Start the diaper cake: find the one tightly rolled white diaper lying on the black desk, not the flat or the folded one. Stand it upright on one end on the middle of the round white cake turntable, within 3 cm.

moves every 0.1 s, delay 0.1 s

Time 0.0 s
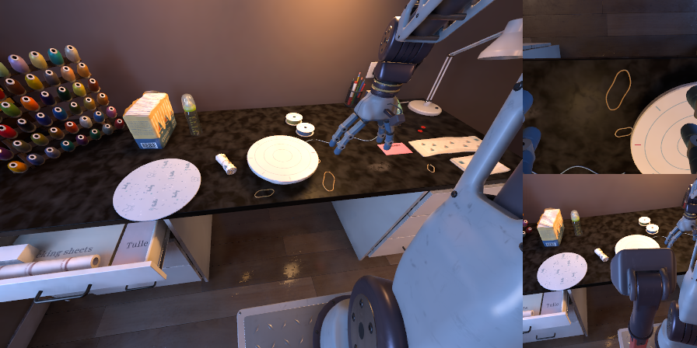C546 R575584365500600500401500486126t518426647i518574647m482574647r482426647e556472287

hold
R496500501500503500500t500504500i500496500m500496500r500504500
R490501503501508500500t500507500i500493500m500493500r500507500
R478502507502516500500t500510500i500490500m500490500r500510500
R465503512503525500500t500510500i500490500m500490500r500510500
R452504517503532500500t500509500i500490500m500490500r500511500
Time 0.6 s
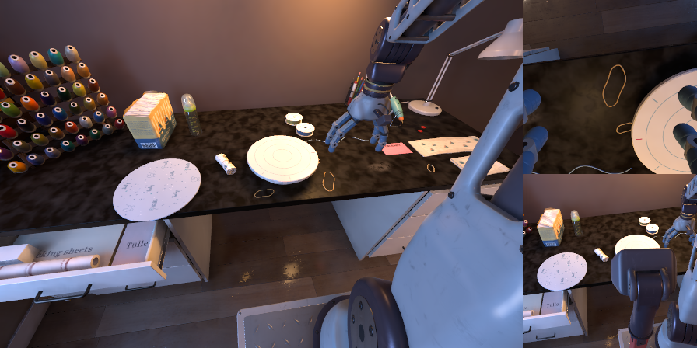C546 R567585368500600502400500507111t518436647i518563647m482563647r482437647e554472287

R443504521503536500500t500507500i500491500m500491500r500509500
R437505523503537499500t500505500i500496500m500496500r500504500
R434507523504537499500t500504500i500496500m500496500r500503500
R433509524504537498500t500499500i500494500m500494500r500506500
R435509525503537498500t500508501i500479500m500479500r500521500
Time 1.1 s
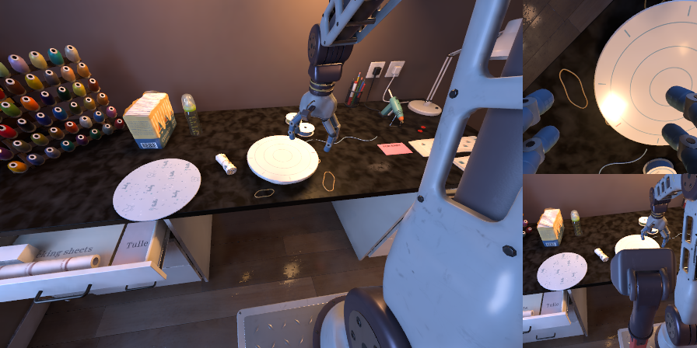C546 R539587378505600506419500559094t518445647i518555647m482555647r482445647e546474293

R436511525503538498500t500499500i500500499m500500499r500501500
R437511523503538498500t500501500i500501500m500501500r500499500
R435512523502537497500t500498499i500510499m500510499r500489499
R435512523501537497500r500494499
R436514523501537497500
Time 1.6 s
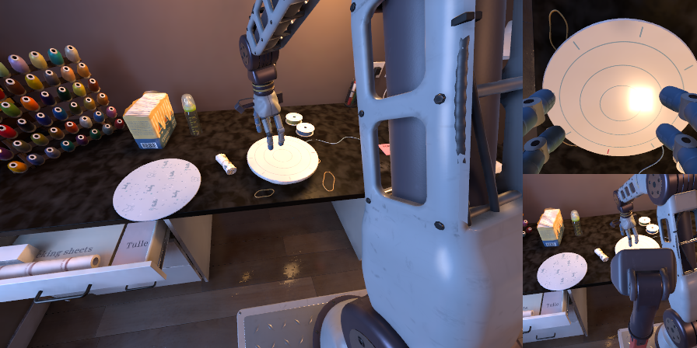C546 R503593391515599503478501597090t518446647i518552647m482552647r482448647e525486312

R437515521501537497500i500502500m500502500
R437518521501537497500
R437522520500537497500
R442528518499537497500
R450532515499537497500
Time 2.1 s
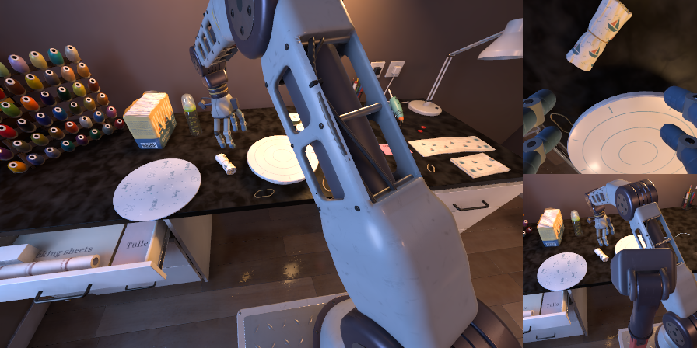C546 R475601400519598493535500594092t518446647i518554646m482554646r482446646e509504326

R464533510499535497500
R477533504499531498500
R489527500499524499500
R496520500499516500500
R499510500500509500500
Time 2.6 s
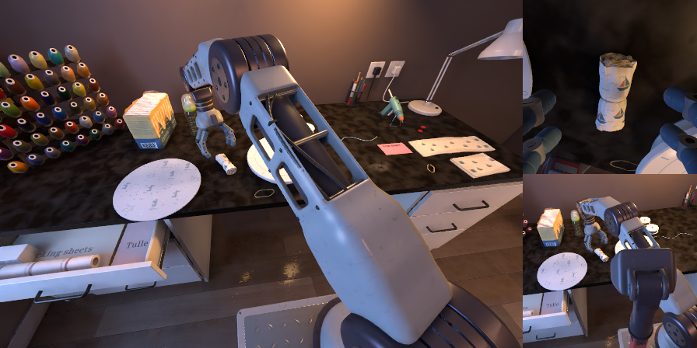C546 R461617402517597481577499563092t518446647i518554646m482554646r482446646e498528337

R500505500
hold
hold
hold
R503505499500501500500t500503500i500498500m500498500r500503500
R505512497t500507500i500494500m500494500r500506500
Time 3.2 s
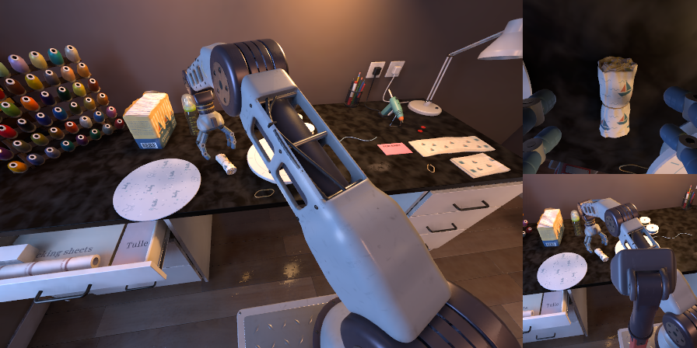C546 R461619402516597480580499559092t518446647i518554646m482554646r482446646e498530338

R507520495499502500500t500510500i500491500m500491500r500509500
R507524493499503500500t500510500i500489500m500489500r500511500
R507524494500503500500i500488500m500488500r500512500
R505520496500503501500t500504500i500488500m500488500r500512500
R503514498t500504500i500488500m500488500r500512500
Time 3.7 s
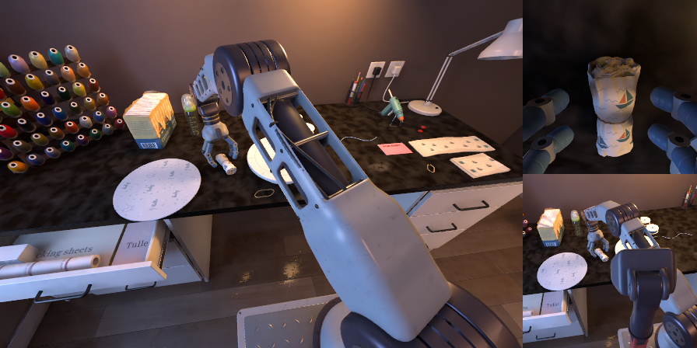C546 R464629399515597479583500556067t518458647i518541646m482541646r482460646e499530338

R502509499t500505500i500488500m500488500r500512500
R500504499t500508500i500488500m500488500r500512500
Rt500510500i500488500m500488500r500512500
Rt500511500i500489500m500489500r500511500
Rt500511500i500495500m500495500r500505500
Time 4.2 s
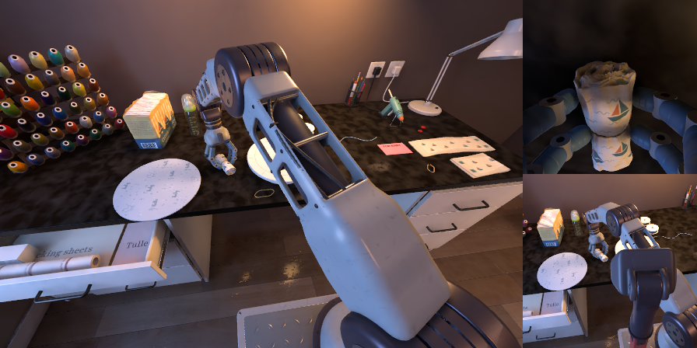C546 R465632399514597478584501555037t518470647i518523647m482524647r482476647e499531339

Rt500511500i500495500m500494500r500506500
Rt500504499i500493498m500493498r500507498
Rt500508497i500485495m500485495r500515495
R501499500t500512495i500477492m500478492r500522492
R502495498502498502500
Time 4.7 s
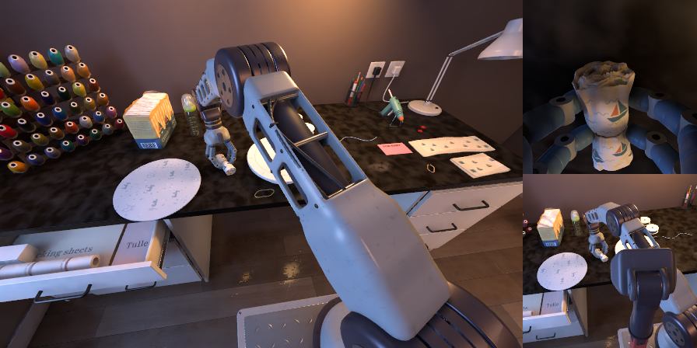C546 R465632399514597478584501555028t518476646i518520646m482521646r482479647e499531339

R503488498503497505500
R504477499505494509500
R506472500507493513500
R509466499508491515500
R513467499508491516500
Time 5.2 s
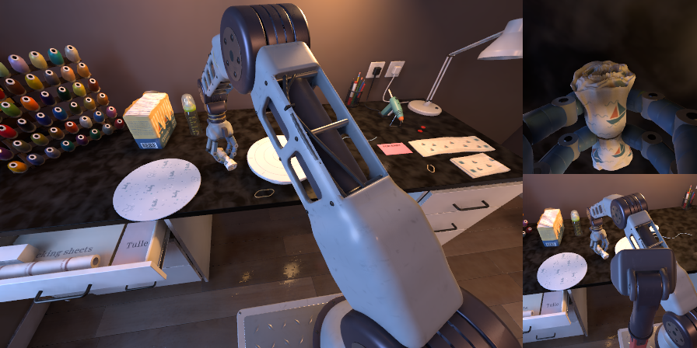C546 R467623399501599487578507562021t518478645i518515645m482517646r482482646e504519335

R517469499508490517500
R521472499508490517500
R525474499507490517500
R528476498507491516500
R530478499508491517500
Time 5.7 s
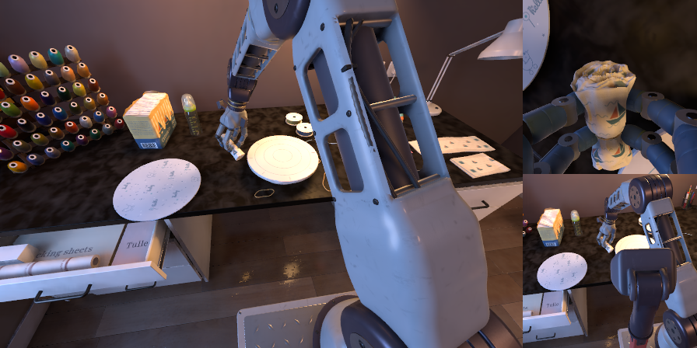C546 R476608399474597498562518576020t518479645i518515645m482517646r482482646e519499326

R530481500508490517500
R531485500508490517500
R532488499507490516500
R535489499508490516500
R538491500508490517500
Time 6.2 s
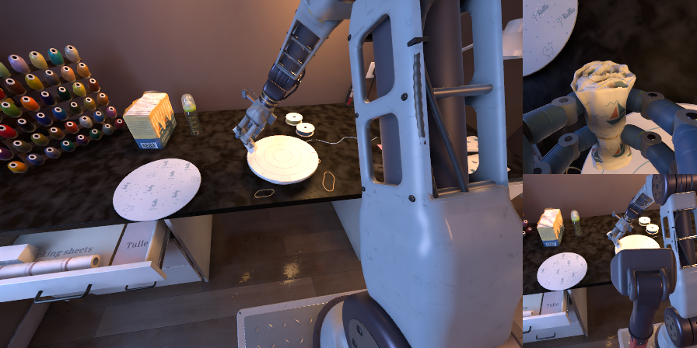C546 R491600398448585504543523588020t518479645i518515645m482517646r482482646e535491321

R539495500508490517500
R539500500508490517500
R538504499508490516500
R537507498508490517500
R534510499507490517500
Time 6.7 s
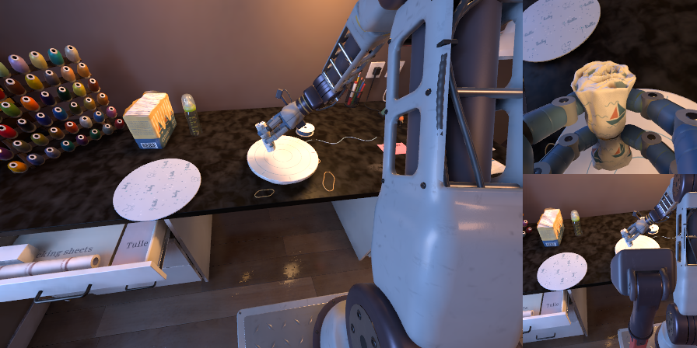C546 R511598398423564503519518597020t518479645i518515645m482517646r482482646e554494327

R531510500507490517500
R526512500508490516500
R522514500508490516500
R516514501508490517500
R511512501507491516500
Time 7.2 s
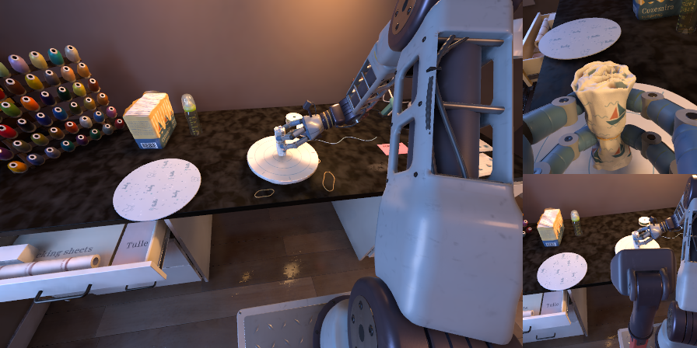C546 R523603398409542496500509600020t518479645i518515645m482517646r482482646e565506336

R506508500506493513500
R504505500504495510500
hold
R500502500501499502500
hold
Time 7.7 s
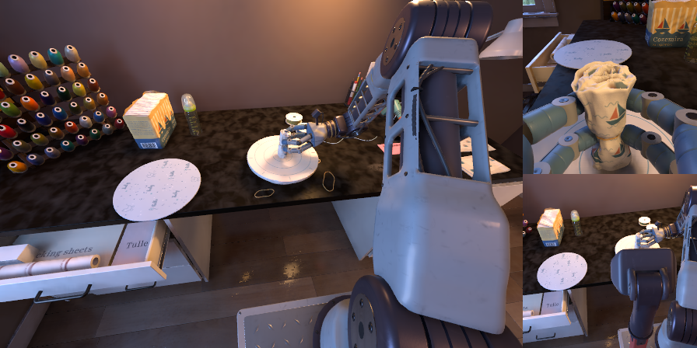C546 R525606398404526490490500599020t518479645i518515645m482517646r482482646e570518343

hold
hold
R500501500
R500503500499499500500
R500505501
R500506501
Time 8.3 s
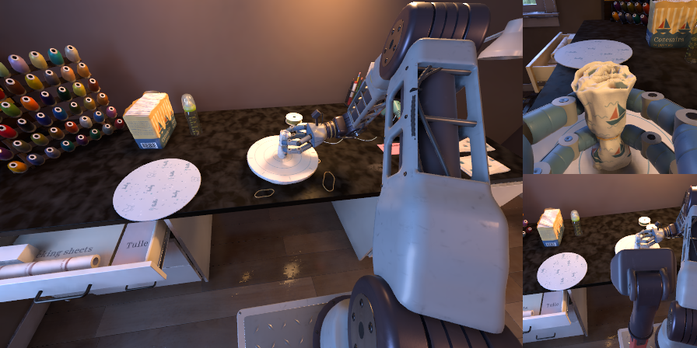C546 R525607398404526489489500599020t518479645i518515645m482517646r482482646e570519344

R500506500
R500506500
R500499500
R500497500
hold
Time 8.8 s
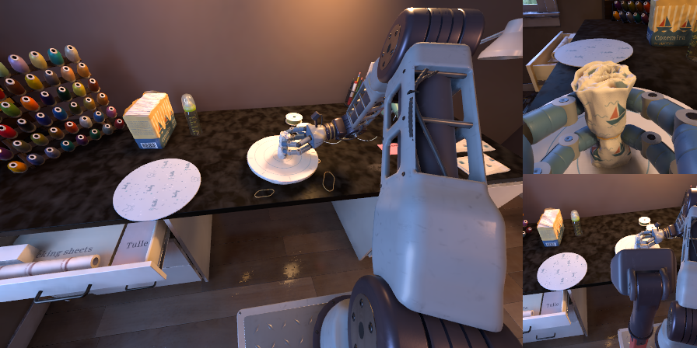C546 R525608398404526489489500599020t518479645i518515645m482517646r482483646e571521345

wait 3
Rt500507498i500488496m500487495r500514495
R501500501t500493502i500506502m500504501r500497501
Rt500473502i500531503m500529502r500472502
R502500500t500466500i500541500m500539500r500461500
R502499500t500470499i500538498m500537499r500463498
R503499500t500485499i500521498m500521498r500479498
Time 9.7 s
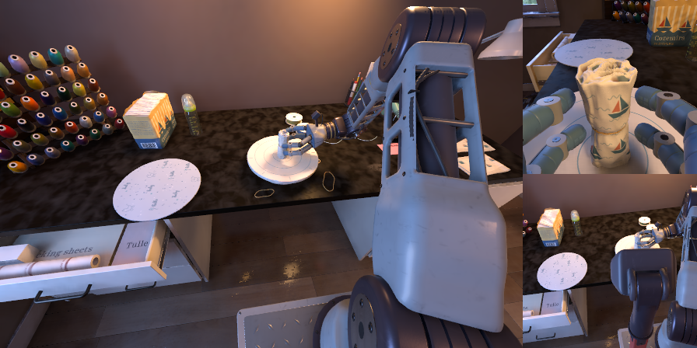C546 R525607398404526489489500599065t518456648i518538649m482538648r482462649e571520344

R505498501i500508499m500508499r500493499
R509497501
R517494502t500501500
R525490502
R532484503
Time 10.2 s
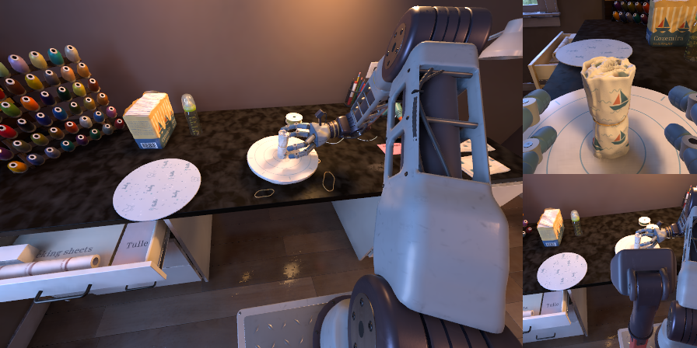C546 R529606399404526489489500599100t518442647i518558647m482558647r482442647e573520344

R534478503
R533472504
R529470504
R521475503
R513483502
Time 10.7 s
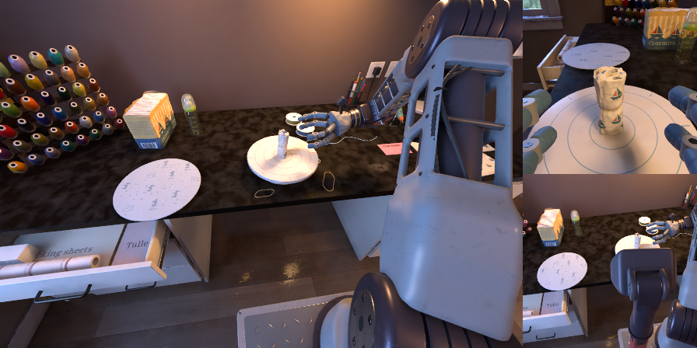C546 R546593401404526489489500599100t518442647i518558647m482558647r482442647e581516339

R505491501
R502496501
hold
hold
hold
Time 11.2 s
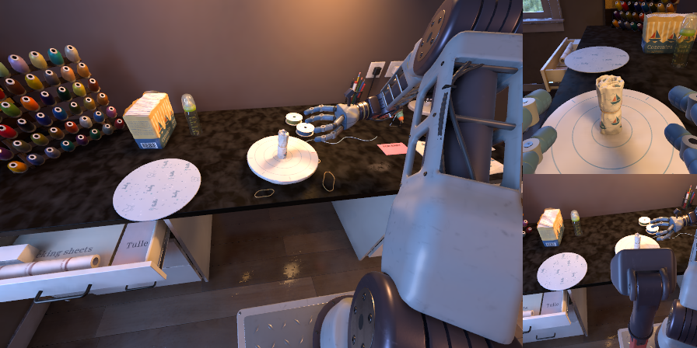C546 R549590401404526489489500599100t518442647i518558647m482558647r482442647e582516338

hold
hold
hold
hold
hold
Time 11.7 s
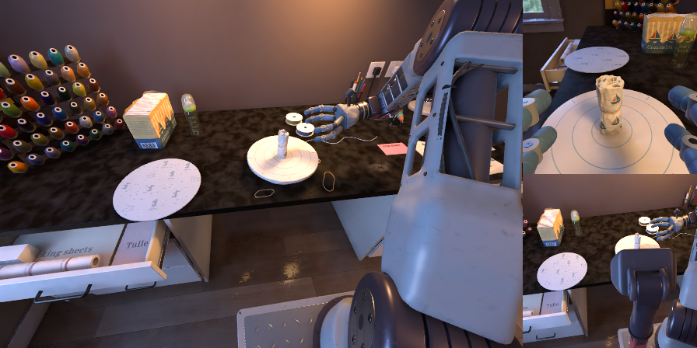C546 R549590401404526489489500599100t518442647i518558647m482558647r482442647e582516338

hold
hold
hold
hold
hold
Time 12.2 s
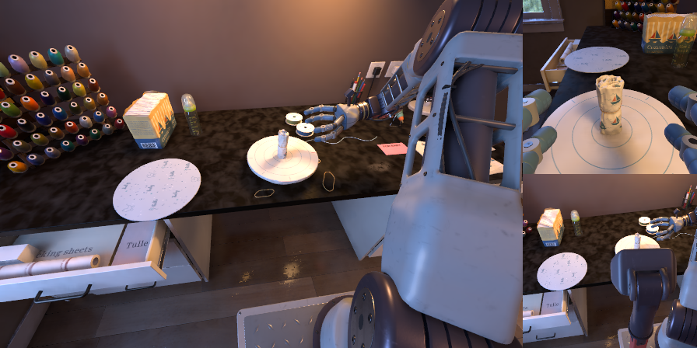C546 R549590401404526489489500599100t518442647i518558647m482558647r482442647e582516338

done
